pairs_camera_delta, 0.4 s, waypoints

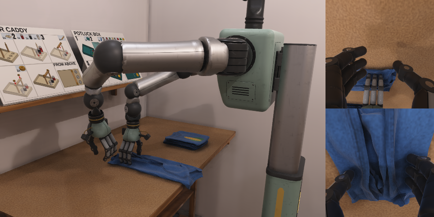R -142 228 1402, -3 97 22, -47 18 -86, 90, tips 0 -54 145, 23 53 147, 0 53 147, -23 53 147. L -246 180 1204, 6 92 40, -88 -14 45, 45, tips 0 32 145, 23 -31 147, 0 -31 147, -23 -31 146. Base. Camera 1363, 4 -97 -22

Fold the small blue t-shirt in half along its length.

R: position x=+0 y=+2 z=+1 rotation rx=+0.2 ry=-0.7 rz=+0.1 grip=+1 thumb thumb_x=+0 thumb_y=+0 thumb_z=+0 index index_x=+0 index_y=-1 index_z=+0 middle middle_x=+0 middle_y=+0 middle_z=+0 ring ring_x=+0 ring_y=+0 ring_z=+0 | L: position x=+0 y=+0 z=-1 grip=-1 thumb thumb_x=+0 thumb_y=+0 thumb_z=+0 index index_x=+0 index_y=-1 index_z=+0 middle middle_x=+0 middle_y=+0 middle_z=+0 ring ring_x=+0 ring_y=-1 ring_z=+0 | base forward=+0 left=+0 turn_left=+0.0
